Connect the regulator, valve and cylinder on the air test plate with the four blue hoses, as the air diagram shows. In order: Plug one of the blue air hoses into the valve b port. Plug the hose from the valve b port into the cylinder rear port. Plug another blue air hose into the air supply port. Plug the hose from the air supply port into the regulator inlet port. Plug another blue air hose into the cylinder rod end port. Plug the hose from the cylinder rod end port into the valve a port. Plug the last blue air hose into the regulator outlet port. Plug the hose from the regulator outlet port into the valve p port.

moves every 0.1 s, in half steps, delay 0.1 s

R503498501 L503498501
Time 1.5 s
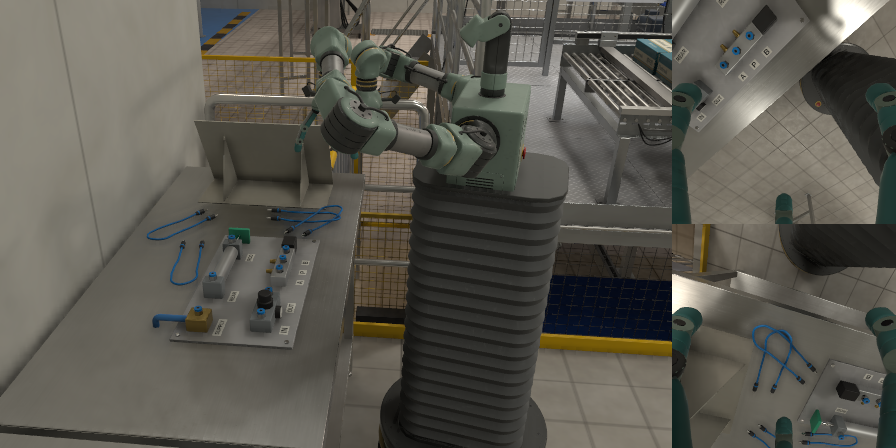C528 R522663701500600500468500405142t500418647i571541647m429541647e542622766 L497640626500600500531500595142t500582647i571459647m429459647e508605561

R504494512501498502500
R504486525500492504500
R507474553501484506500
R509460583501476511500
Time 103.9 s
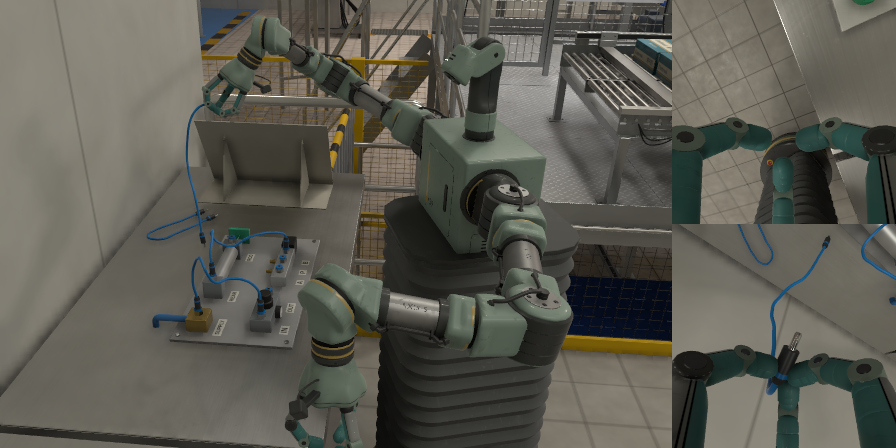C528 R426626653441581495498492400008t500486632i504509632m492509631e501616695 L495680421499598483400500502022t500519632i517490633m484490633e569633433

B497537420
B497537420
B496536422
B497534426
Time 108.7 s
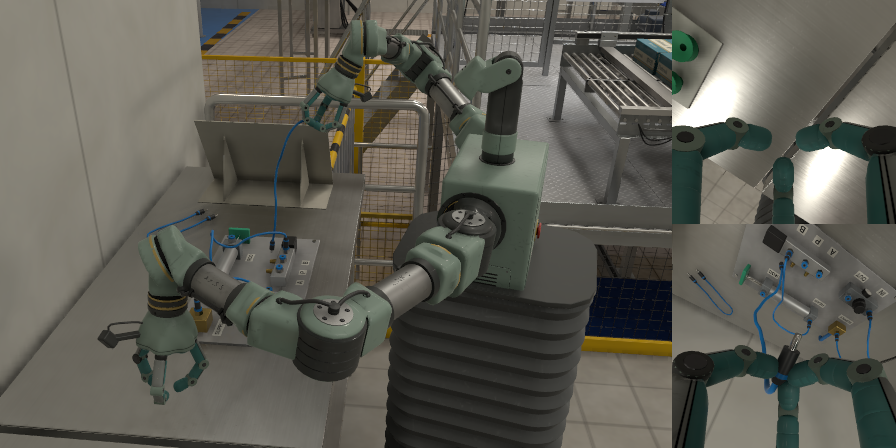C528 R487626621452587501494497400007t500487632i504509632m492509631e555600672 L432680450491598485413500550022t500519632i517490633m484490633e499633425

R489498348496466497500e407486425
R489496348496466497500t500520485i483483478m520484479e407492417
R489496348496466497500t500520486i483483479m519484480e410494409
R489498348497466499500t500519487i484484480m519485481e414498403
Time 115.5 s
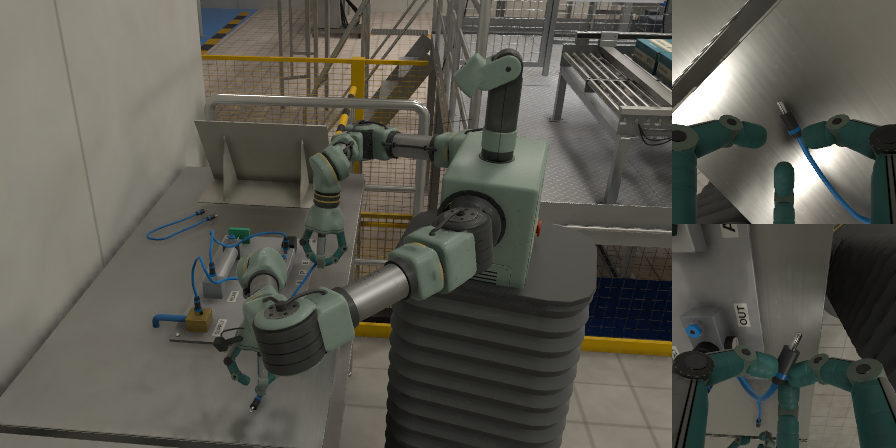C528 R492695575492599487580498439008t500486633i504509632m493509632e519645649 L463715494494597478404500528032t500524632i521488633m479488633e485644440

hold
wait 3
L502496504
hold
hold
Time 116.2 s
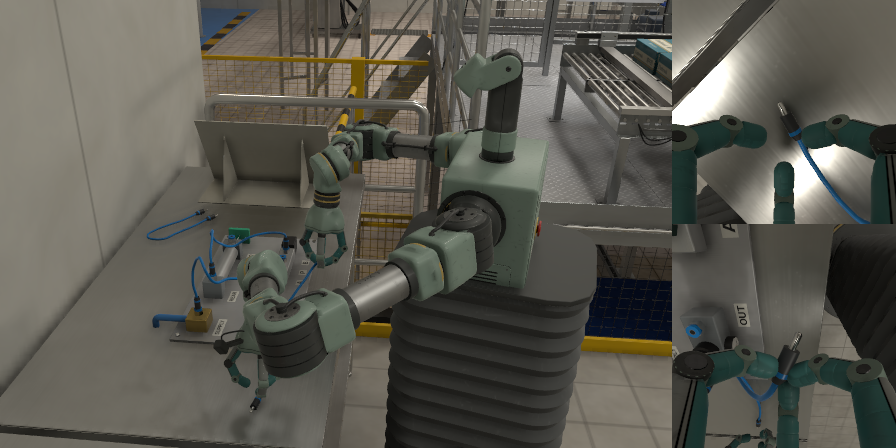C528 R492695575492599487580498439008t500486633i504509632m493509632e519645649 L463717494494597478404500528032t500524632i521488633m479488633e485645440

hold
L501504502
L501516502
R503498501 L501530502
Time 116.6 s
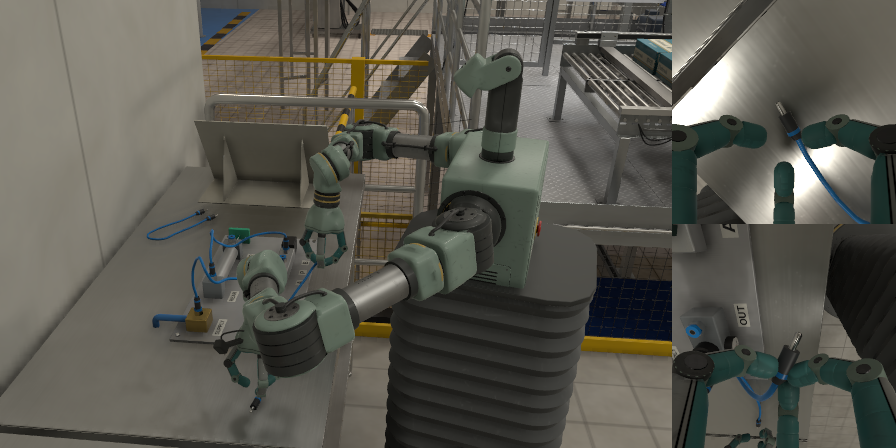C528 R492695575492599487580498439008t500486633i504509632m493509632e519645649 L462717494494597478404500528032t500524632i521488633m479488633e485645440

L504540503
L504540503e496518509
L504534503
L503520501
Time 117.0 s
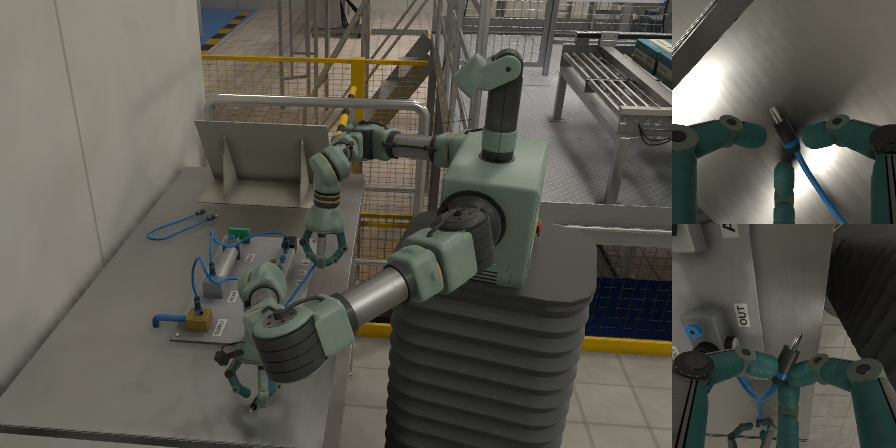C528 R492695575492599487580498439008t500486633i504509632m493509632e519645649 L462725494494597478404500528032t500524632i521488633m479488633e485648441

L503510501
hold
L502502499
hold
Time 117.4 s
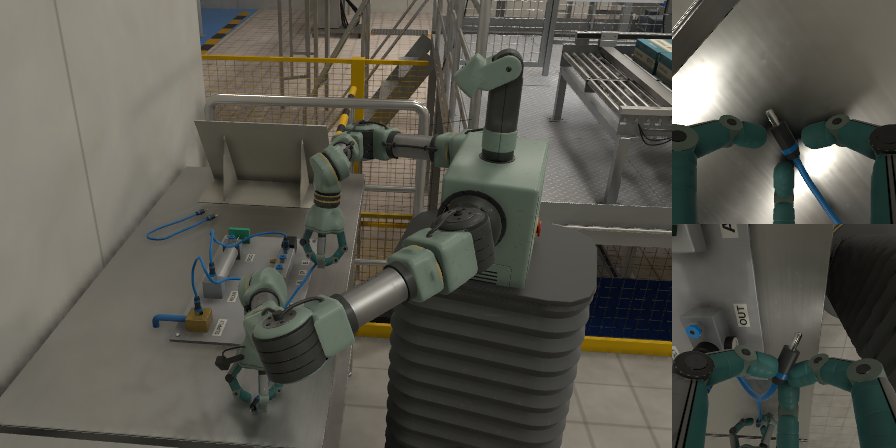C528 R492695576492599487580498439008t500486633i504509632m493509632e519645649 L462727494494597478404500528032t500524632i521488633m480488631e485650442

L502500499m498499502
hold
Lt500495500i496502500m501501502
L501502497i495503500m502502502
L502504495t500495500m503502501
Lt500496500i495503499m503502501
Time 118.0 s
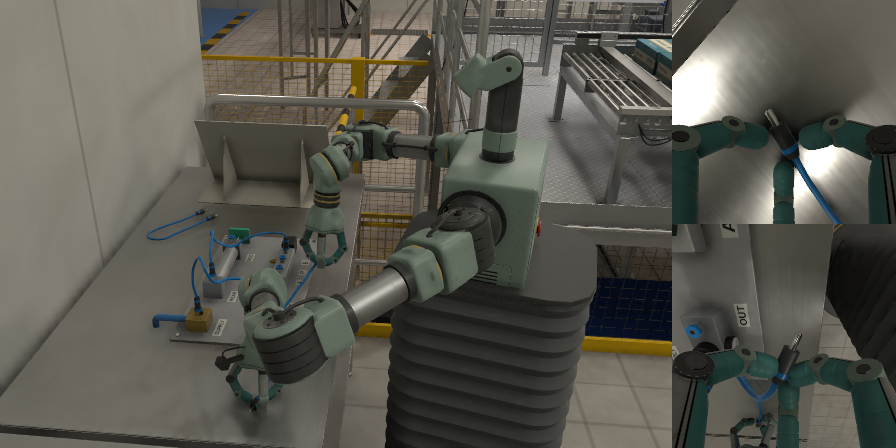C528 R492695575492599487580498439008t500486633i504509632m493509632e519645649 L462727494494598479404500528029t500522632i520489633m481489631e485650442

L502504495i495503500m502501502
L501504497t500497500i495503500m502501502
Lt500502500i499500500m502501502
Lt500501500i499501499m498499502
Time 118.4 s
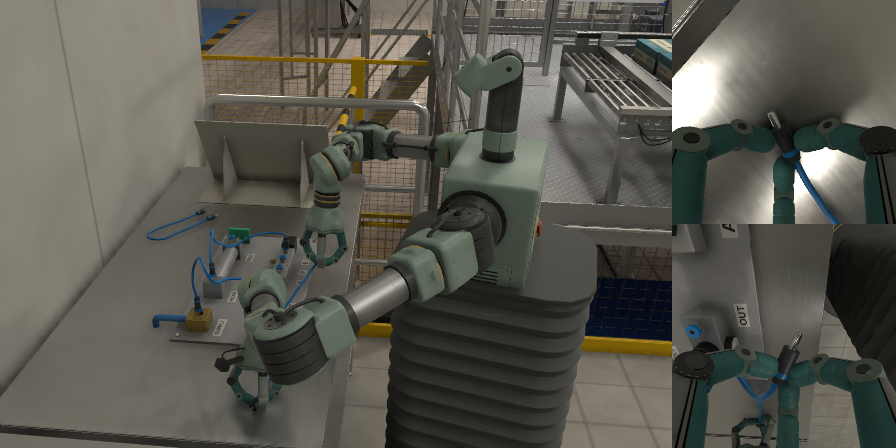C528 R492695575492599487580498439008t500486633i504509632m493509632e519645649 L462727494494598479404500528017t500518633i514492633m486492630e485650441

Lt500496498i494504496m502502499
Lt500491495i490507492m506504496
Lt500488493i487509490m510507493
hold
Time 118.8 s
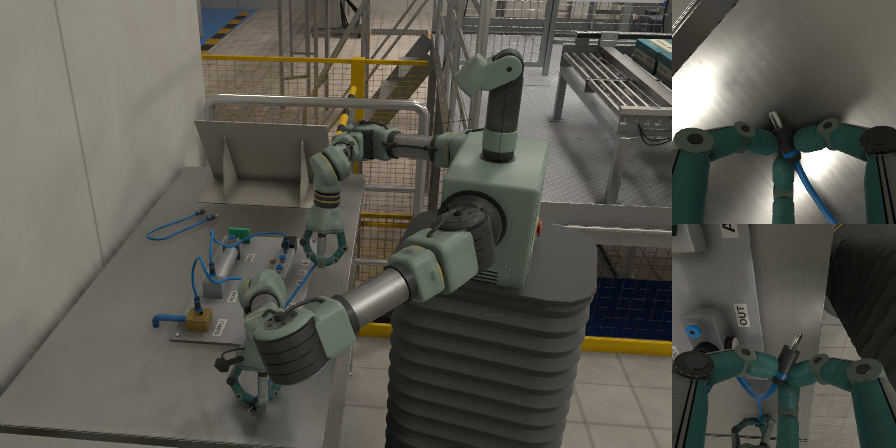C528 R492695576492599487580498440008t500486633i504509632m493509632e519645649 L462727494494598479404500528015t500518632i512493632m488492630e485650442

L504502498i490509491m509507494
hold
hold
Li493509493
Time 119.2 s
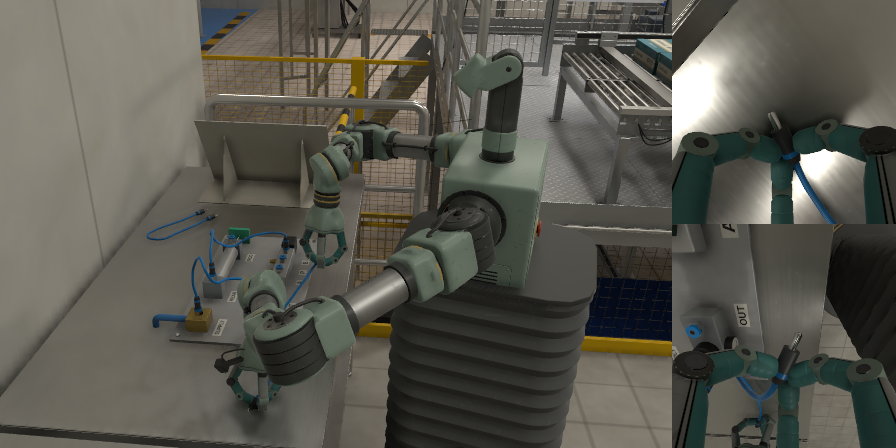C528 R492695576492599487580498439008t500486633i504509632m493509632e519645649 L462727494494598479404500528009t500516631i505492630m491492629e485650442

hold
hold
R500484504497500504500 L503490496t500484490i486513485m515511487
R496468509494502505500 L504476498t500478484i480516475m522515478
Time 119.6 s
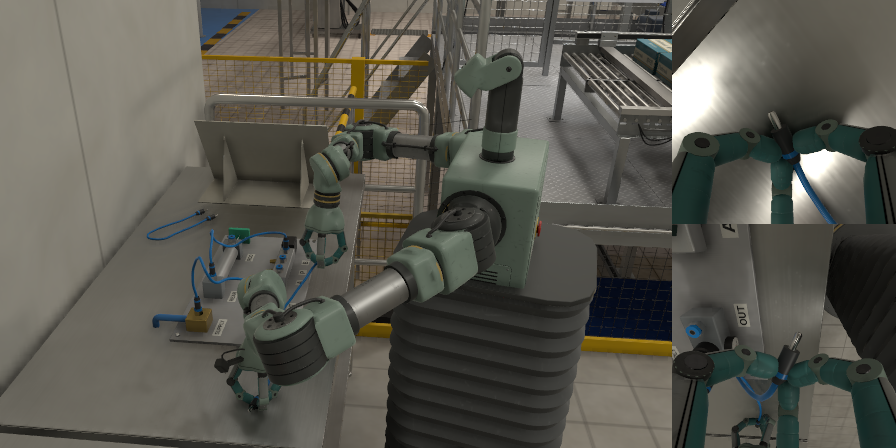C528 R492695575492599487580498439008t500486633i504509632m493509632e519645649 L462727494494598479404500528009t500516631i505493630m491492629e485650442

R489440517489504513500 L505448504504498503500t500478483i480517474m522515476
R483418524484506517500 L507420514508494503500t500480486i482516479m519514481
R476392533478508523500 L512390528513488504500t500483490i485514484m516512486
R472378537475510526500e539472549 L516370539520482503500
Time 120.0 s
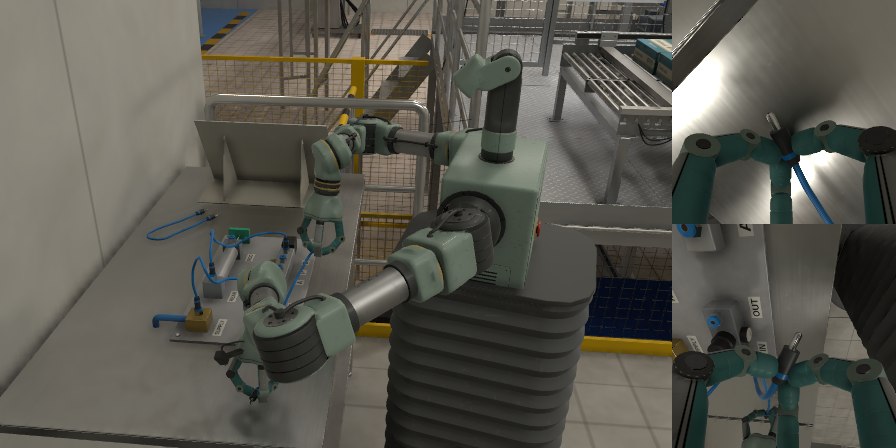C528 R490686578485597482578500438008t500486633i504509632m493509632e522641654 L462720494494598481404499527007t500515631i504492630m492492629e485646440

R464376543474512527500 L517360550526476502500t500481487i483516479m518514481
R458388549472512528500 L518364561530474500500t500479484i481517475m520516477
R445410558472510528500 L519382580530472500500t500478482i479518472m522517474
R432436569472510528500 L519406601530472498500
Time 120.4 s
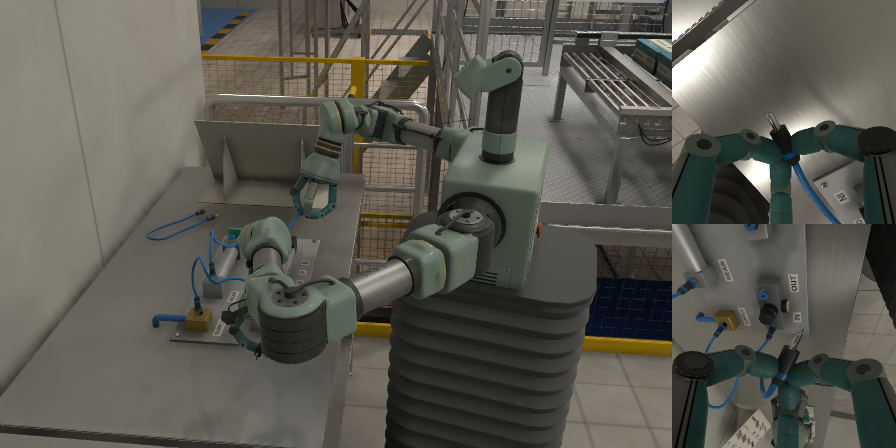C528 R484668583471591470574502433008t500486633i504509632m493509632e529637663 L464700501493599492401494515007t500515631i504492630m492492630e486636438

R417466584471510526500t500520485i483483478m520484479 L518438626529474496500t500478483
R408486595471510526500t500522483i480482474m522483475 L517460645531474495500t500480485i481517475m520516477
R401498601471510526500t500524481i478481471m524482472 L518476655531474495500t500480486i482517477m520516478
R401500601471510526500t500525480i478480469m525481470 L519482657532472497500t500480485i481517476m520516477
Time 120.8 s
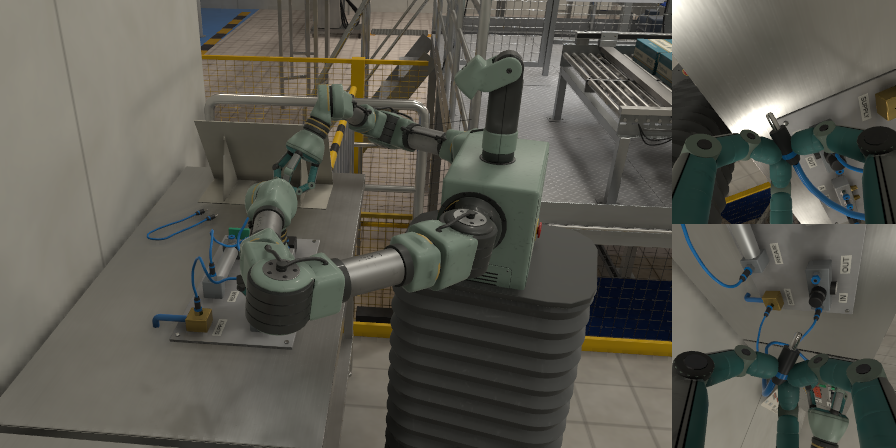C528 R468657598453576456570501428007t500486632i504509632m492509631e537646669 L468684524494599512400495495007t500515631i504492630m492492630e480629448

R402504598471510526500e514580488 L516488656533468503500t500478483i479518472m522517474
R407508594471508526500e503578476 L510496655533460512500
R415524585471508526500e500578469 L501506650534450527500
R424542575471508526500 L495516647534442539500
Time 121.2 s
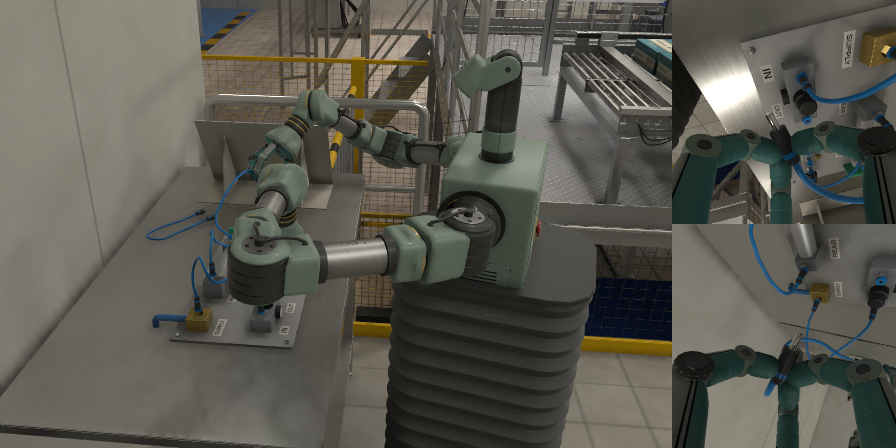C528 R449657615440559446566498425007t500487632i504509632m492509631e541660668 L470682553489595529403496475007t500515631i504492630m492492630e471630466

R434570564470508525500 L492524649540436547500
R441592555470508525500 L490526654547434552500
R452608545472506524500e499564462 L489528652554438556500e504576694
R460612536474506523500e495580437 L489530648558442555500
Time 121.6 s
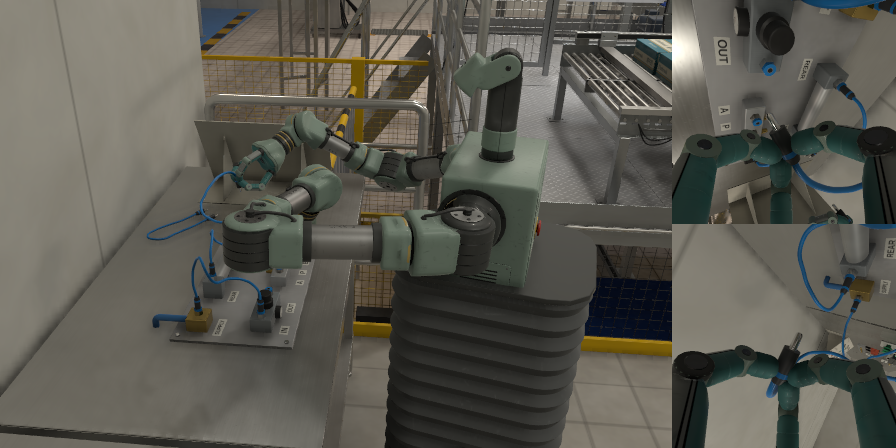C528 R436667628430538440563494423007t500487632i504509632m492509631e541674662 L467686580453580538423484439007t500515631i504492630m492492630e465633494

R473604525480506517500 L491540622560448550500
R483598511486504512500 L495552590558456547500
R490576503t500524480i478480470m525481471 L499560550553466540500
R496562497t500521484i481482476m521483477 L502564521546474537500
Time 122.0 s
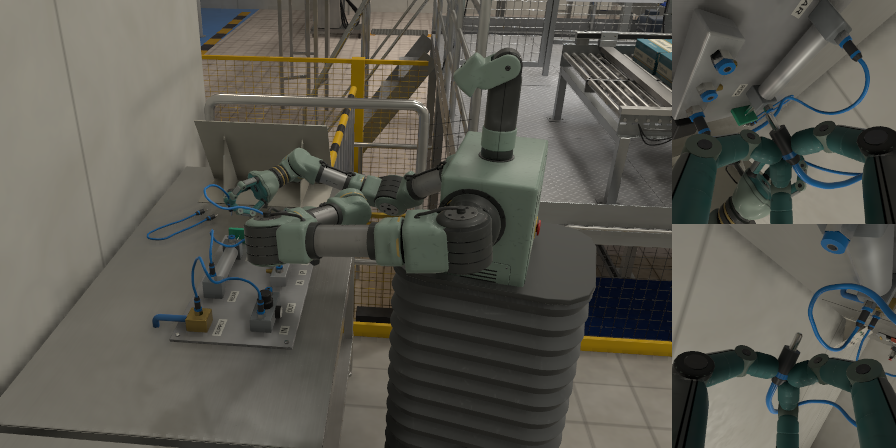C528 R430685635425523438562490422007t500487632i504509632m493509631e541687652 L464691602423551539449489415007t500515631i504492630m492492630e471652524

R502544495t500519487i484484480m519485481 L504556503535482529500e541590522
R503530494 L505542497524488521500
R503514496 L503522496513494511500t500479484i480519473
Lt500482488i484517479m519515480
